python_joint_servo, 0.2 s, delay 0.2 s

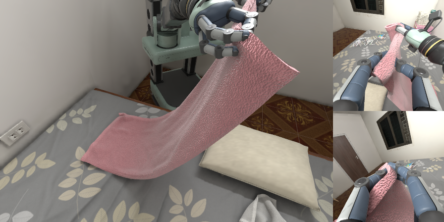R joints 19 113 250 28 -26 83, 875 -397 665, 99 -12 0, -11 -94 -31, 0, tips 0 -3 144, 12 6 148, -12 18 143. L joints -31 122 243 3 -52 88, 727 -242 666, 79 -51 -35, -54 -84 0, 3, tips 0 12 143, 12 -5 149, -12 -11 142. Torso joints 325. Camera 1068 -612 775, -63 28 -73, 39 92 1
right.servo_j([0.327, 1.980, 0.250, 0.487, -0.454, 1.445])
right.gripper.move(0.000)
right.move_thumb(0.000, -0.003, 0.144)
right.move_index(0.012, 0.006, 0.148)
right.move_middle(-0.012, 0.018, 0.143)
left.servo_j([-0.533, 2.129, 0.243, 0.051, -0.911, 1.529])
left.gripper.move(0.003)
left.move_thumb(0.000, 0.012, 0.143)
left.move_index(0.012, -0.005, 0.149)
left.move_middle(-0.012, -0.011, 0.142)
torso.move(0.325)

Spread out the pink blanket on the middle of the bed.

right.servo_j([0.331, 1.925, 0.236, 0.484, -0.446, 1.443])
right.move_thumb(0.000, 0.020, 0.129)
right.move_index(0.012, -0.022, 0.132)
right.move_middle(-0.012, 0.015, 0.142)
left.servo_j([-0.537, 2.078, 0.231, 0.054, -0.926, 1.521])
left.gripper.move(0.000)
left.move_thumb(0.000, -0.009, 0.132)
left.move_index(0.012, 0.022, 0.133)
left.move_middle(-0.012, -0.005, 0.140)
